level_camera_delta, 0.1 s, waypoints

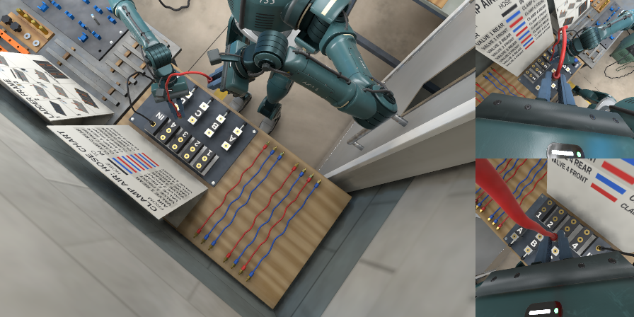R -204 998 352, 16 80 -58, -97 1 -25, 14. L -63 721 341, -61 79 7, 11 0 99, 14. Base. Camera 1208, 0 98 19, 100 0 0

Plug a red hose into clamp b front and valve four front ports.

R479511499498507500486 L482551502500526500486 B500500500
